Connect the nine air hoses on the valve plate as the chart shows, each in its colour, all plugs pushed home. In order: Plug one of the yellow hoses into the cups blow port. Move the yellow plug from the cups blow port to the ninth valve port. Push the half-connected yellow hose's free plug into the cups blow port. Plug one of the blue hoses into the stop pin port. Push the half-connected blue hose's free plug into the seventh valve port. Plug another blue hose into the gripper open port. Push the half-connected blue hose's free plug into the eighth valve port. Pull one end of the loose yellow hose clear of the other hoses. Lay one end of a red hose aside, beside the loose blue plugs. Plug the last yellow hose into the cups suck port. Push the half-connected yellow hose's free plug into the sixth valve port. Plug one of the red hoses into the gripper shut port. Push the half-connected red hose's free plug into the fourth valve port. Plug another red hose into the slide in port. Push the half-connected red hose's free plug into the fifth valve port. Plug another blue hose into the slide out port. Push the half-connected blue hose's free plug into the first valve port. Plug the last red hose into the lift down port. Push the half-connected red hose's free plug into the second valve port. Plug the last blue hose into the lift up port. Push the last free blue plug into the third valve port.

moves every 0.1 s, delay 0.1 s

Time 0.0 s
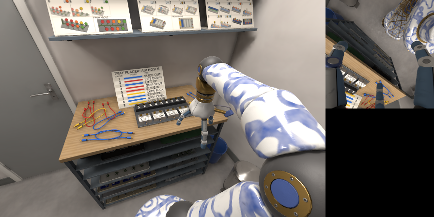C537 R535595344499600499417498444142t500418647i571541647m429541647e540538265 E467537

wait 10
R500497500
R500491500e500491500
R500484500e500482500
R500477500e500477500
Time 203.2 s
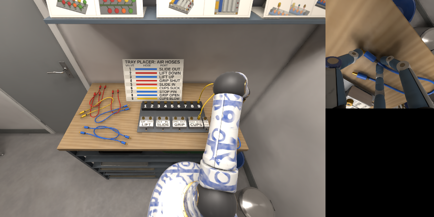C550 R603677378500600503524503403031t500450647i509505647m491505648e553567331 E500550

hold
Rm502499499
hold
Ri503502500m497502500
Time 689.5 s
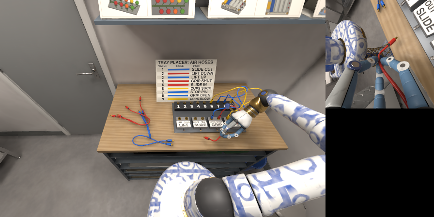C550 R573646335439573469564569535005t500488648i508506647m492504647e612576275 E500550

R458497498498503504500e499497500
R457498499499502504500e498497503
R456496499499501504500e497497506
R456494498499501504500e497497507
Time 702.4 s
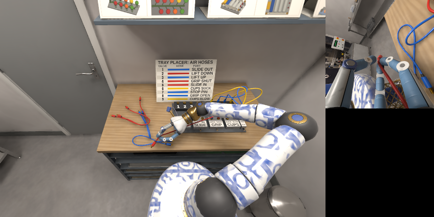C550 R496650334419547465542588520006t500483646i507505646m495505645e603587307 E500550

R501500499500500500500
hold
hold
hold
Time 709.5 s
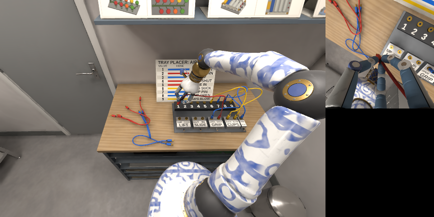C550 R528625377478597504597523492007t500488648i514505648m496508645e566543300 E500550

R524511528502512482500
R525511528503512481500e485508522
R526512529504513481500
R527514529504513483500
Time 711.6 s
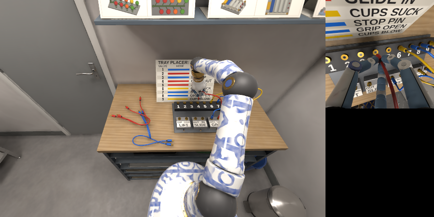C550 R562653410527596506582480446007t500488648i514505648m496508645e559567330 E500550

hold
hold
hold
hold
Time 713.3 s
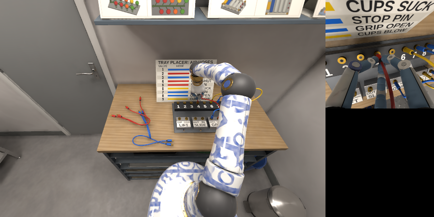C550 R562658409527596507582480446007t500488648i514505648m496508645e559568330 E500550

R500500500
hold
hold
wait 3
R501500500
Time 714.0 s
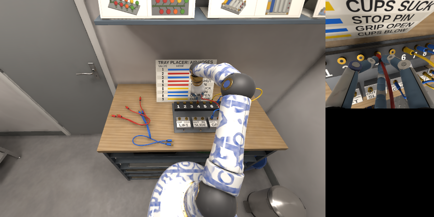C550 R562658409527596507582480446007t500488648i514505648m496508645e559568330 E500550

R502501501
R502503501
R501504500
R500506500
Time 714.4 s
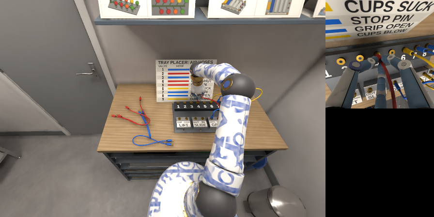C550 R563659410527596507582481446007t500488648i514505648m496508645e559568330 E500550

R500508500
R500509500
R500509500
R500508500
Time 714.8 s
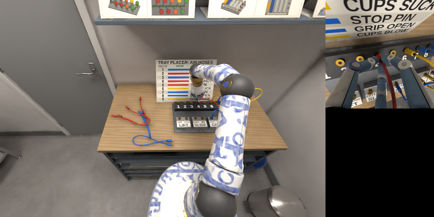C550 R563660410528596507582480446007t500489648i514505648m497508645e559569331 E500550

hold
hold
R500502500t500499498i496501498m493500502
R499500501t500493498i501505498m487503502
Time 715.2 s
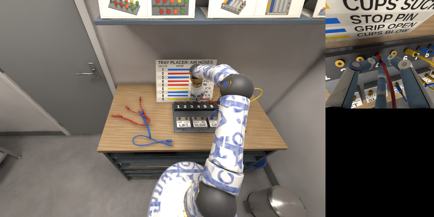C550 R563661410528596507582480446008t500488648i514505648m496508645e559569331 E500550

R499499501t500488498i504507498m482505502
R500498500i506507498m482504501
R500498500t500495500i505504499m492501500
Rt500500501i502500500m500499500
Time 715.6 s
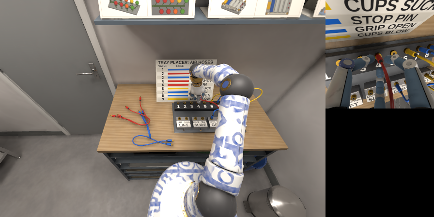C550 R562660410527596507582480446030t500477646i518512645m478512647e559569331 E500550

Ri500499501
hold
R501497500t500501500
R501486499m501500500
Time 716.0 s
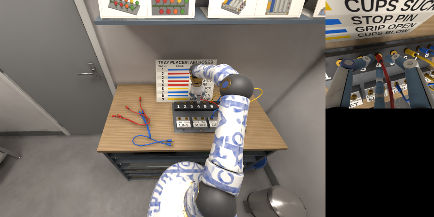C550 R562660410527596507582480446027t500479647i518511646m481510647e559569331 E500550

R502474499
R502468498
R501468499
R500474500500501499500
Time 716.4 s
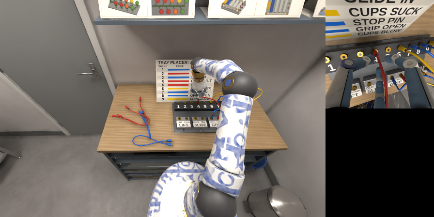C550 R563648409527596507582481446026t500479647i518511646m482511647e558564327 E500550

R500482500
R500490500500500500500
hold
hold
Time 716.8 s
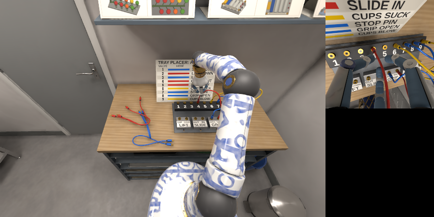C550 R563643409528596507582480446026t500479647i518511646m481511647e557562326 E500550

Rm501500500
hold
hold
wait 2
R494483501t500498500i502500500m498501500e499498499
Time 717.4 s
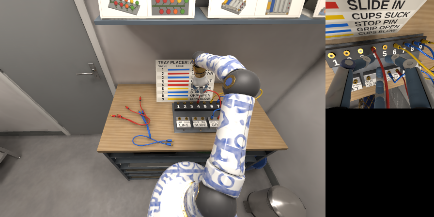C550 R563643409528596507582480446026t500479647i518511646m482511647e557562326 E500550

R487467502500501501500e496495497
R479465500500503506500
R472474497499505512500
R468485495498507515500
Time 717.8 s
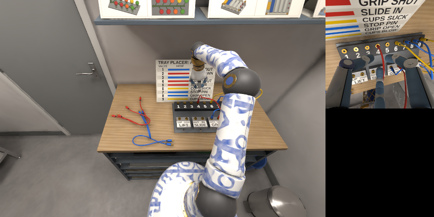C550 R555631409520598506581487442030t500477647i520511646m480512647e556560325 E500550

R465495494498507516500
R463505493498506514500
R461512493498504510500
R459519493499503506500e494502503
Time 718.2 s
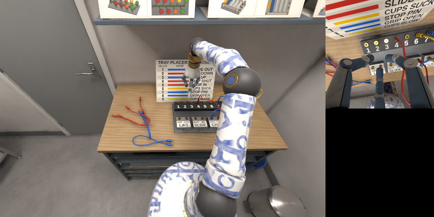C550 R539632406502600502577500436030t500477647i520511646m480512647e555560325 E500550

R460521493e492502504
R468517494500500501500
R478512495
R489507497
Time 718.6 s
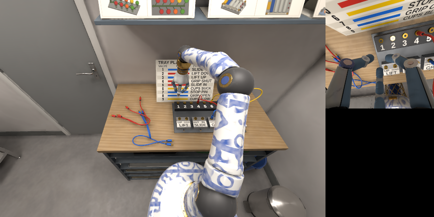C550 R525639404500600502576501435030t500477647i520511646m480512647e552561327 E500550

hold
hold
hold
B500502500
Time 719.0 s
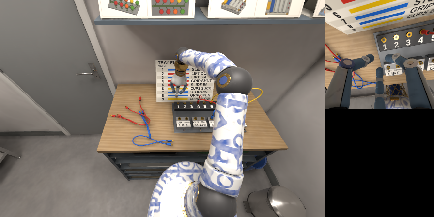C550 R524640404499600502576502435030t500477647i520511646m480512647e551561327 E500550

B500506500
B500513500
B500521501
B500528501
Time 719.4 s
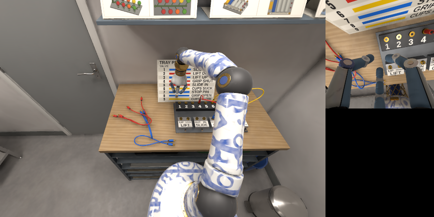C550 R524640404499600502576502435030t500477647i520511646m480512647e551561327 E500550

B500534501
B500540501
B500545501
B499549502
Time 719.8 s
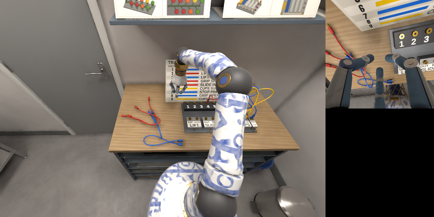C550 R524640404499600502576502435030t500477647i520511646m480512647e551561327 E500550

B499552502
B500554502
B500556501
B500556501
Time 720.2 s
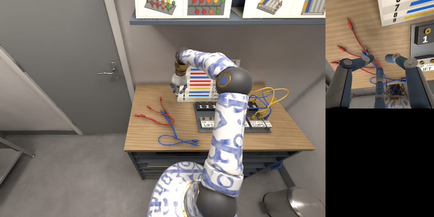C550 R524640403499600502576502435030t500477647i520511646m480512647e551560326 E500550

B500556502
B500554502
B499550502
B499547501
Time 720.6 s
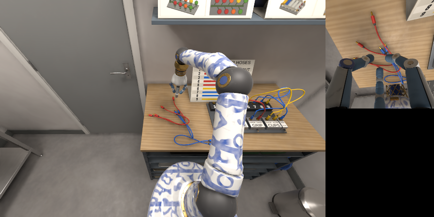C550 R524640403499600502576502435030t500477647i520511646m480512647e552560326 E500550

B500543501
B500538501
B500531501
B500524501
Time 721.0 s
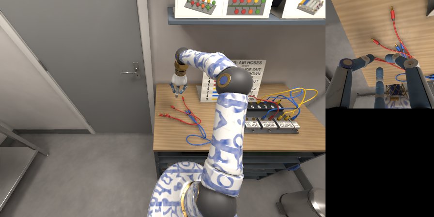C550 R525640404499600502576502435030t500477647i520511646m480512647e552560327 E500550

B500518501
B500511500
hold
hold
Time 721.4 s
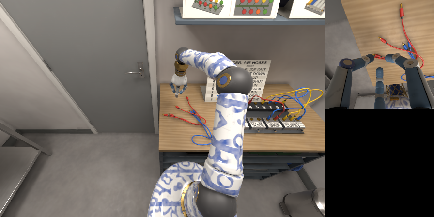C550 R524640404499600502576502435030t500477647i520511646m480512647e552560327 E500550

hold
hold
R502519497
R505539494500501500500
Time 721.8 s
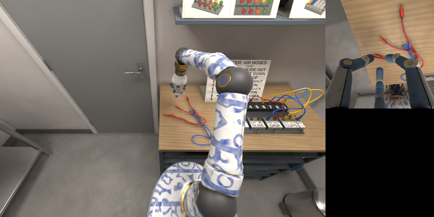C550 R525643403499600502576502435030t500477647i520511646m480512647e552561327 E500550

R506549493
R506547493500501500500e508512507
R506537494
R505526496
